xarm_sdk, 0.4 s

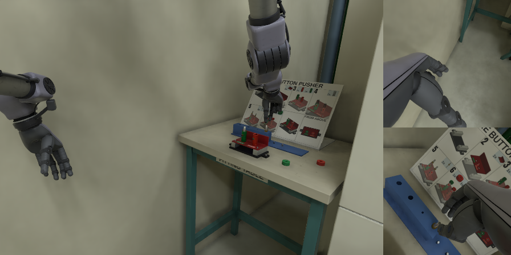R 541 -496 971, 0 0 -100, 86 -51 -1, 23, tips 15 28 124, 22 66 125, 5 66 125, -11 40 66, -27 38 59. L 129 230 934, -52 -32 -79, -84 1 54, 96, tips 15 12 123, 26 -105 124, 5 -106 125, -16 -106 122, -40 -102 103. Base. Camera -475 -109 1253, 95 -5 -30, -4 -100 1
right.set_servo_cartesian([540.5, -495.7, 971.3, -179.7, 0.0, 59.5])
right.set_gripper_position(202)
right.move_thumb(15.2, 28.0, 123.9)
right.move_index(22.1, 65.7, 125.1)
right.move_middle(5.0, 66.0, 125.1)
right.move_ring(-11.3, 40.2, 65.7)
right.move_little(-27.1, 37.7, 59.3)
left.set_servo_cartesian([128.5, 230.0, 934.0, 145.6, -16.1, -80.2])
left.set_gripper_position(850)
left.move_thumb(15.0, 12.0, 123.1)
left.move_index(25.9, -105.4, 124.4)
left.move_middle(5.0, -106.2, 125.3)
left.move_ring(-16.1, -106.3, 121.7)
left.move_little(-39.7, -102.0, 103.2)
base.move(0.0, 0.0, 0.0)

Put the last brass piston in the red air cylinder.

right.set_servo_cartesian([538.8, -495.2, 942.2, -178.8, -0.2, 59.5])
right.set_gripper_position(204)
right.move_thumb(15.2, 27.8, 123.9)
right.move_index(21.9, 65.8, 125.0)
right.move_middle(5.0, 66.3, 125.0)
right.move_ring(-11.5, 40.1, 65.1)
right.move_little(-27.1, 37.7, 59.4)
left.set_servo_cartesian([128.8, 230.0, 934.0, 145.6, -16.1, -80.2])
